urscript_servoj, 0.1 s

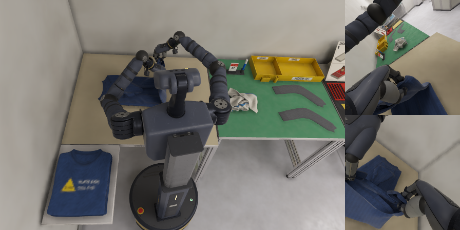R joints 82 23 -75 60 103 -66 -43, 658 -62 198, 1 4 -100, 27 96 4, 0, tips 16 41 123, 22 57 125, 4 55 125, -12 51 122, -28 52 110. L joints 55 13 -44 97 76 -93 -31, 475 -28 197, 0 0 -100, 10 99 0, 3, tips 16 -42 122, 21 -59 125, 4 -61 124, -13 -57 122, -28 -57 109. Torso joints 720. Base. Camera -521 222 1338, 53 -20 -82, -22 -97 9
servoj([1.4260, 0.4003, -1.3112, 1.0461, 1.8010, -1.1539, -0.7492]) # right
rq_move(255) # right
set_thumb([0.016, 0.041, 0.123]) # right
set_index([0.022, 0.057, 0.125]) # right
set_middle([0.004, 0.055, 0.125]) # right
set_ring([-0.012, 0.051, 0.122]) # right
set_little([-0.028, 0.052, 0.110]) # right
servoj([0.9643, 0.2327, -0.7632, 1.6858, 1.3184, -1.6301, -0.5429]) # left
rq_move(248) # left
set_thumb([0.016, -0.042, 0.122]) # left
set_index([0.021, -0.059, 0.125]) # left
set_middle([0.004, -0.061, 0.124]) # left
set_ring([-0.013, -0.057, 0.122]) # left
set_little([-0.028, -0.057, 0.109]) # left
set_torso([0.720])
set_base([0.000, 0.000, 0.0000])

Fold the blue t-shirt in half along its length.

servoj([1.4294, 0.3716, -1.3043, 0.9857, 1.8040, -1.1646, -0.7827]) # right
set_thumb([0.017, 0.059, 0.115]) # right
set_index([0.020, 0.045, 0.121]) # right
set_middle([0.004, 0.050, 0.122]) # right
servoj([0.9769, 0.2270, -0.7617, 1.6492, 1.3202, -1.6268, -0.5673]) # left
rq_move(255) # left
set_thumb([0.017, -0.055, 0.116]) # left
set_index([0.021, -0.049, 0.121]) # left
set_middle([0.004, -0.056, 0.123]) # left
set_ring([-0.013, -0.056, 0.122]) # left
set_base([-0.008, 0.000, 0.0001])
